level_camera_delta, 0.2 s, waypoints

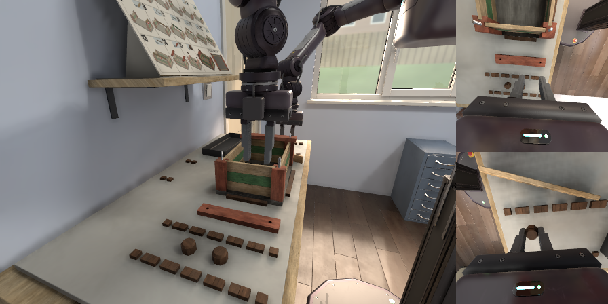R 239 266 848, 0 100 0, -93 0 37, 26. L 53 148 385, 0 100 0, 93 0 -38, 30. Camera 323, -1 34 94, 100 3 0

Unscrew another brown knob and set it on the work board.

R499519500500500500474 L500500500
